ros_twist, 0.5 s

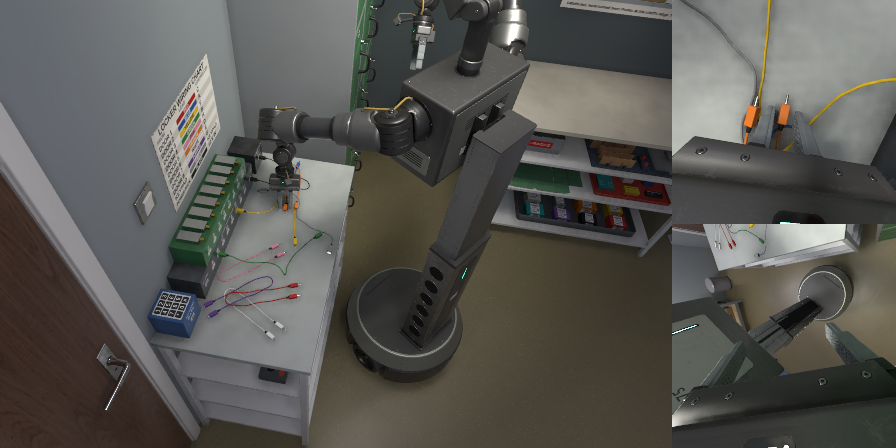R 317 -140 480, -34 44 -83, 59 -59 -55, 110. L 445 345 16, -26 24 -94, 69 72 0, 25. Base. Camera -506 1050 1348, 44 -46 -77, -68 -73 5

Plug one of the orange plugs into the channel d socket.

right_twist: {linear: {x: 0.000, y: 0.000, z: 0.000}, angular: {x: 0.00, y: 0.00, z: 0.00}}
right_gripper: {position: 0.110}
left_twist: {linear: {x: 0.000, y: 0.000, z: 0.001}, angular: {x: 0.00, y: 0.00, z: 0.00}}
left_gripper: {position: 0.000}
cmd_vel: {linear: {x: 0.000, y: 0.000}, angular: {z: 0.000}}
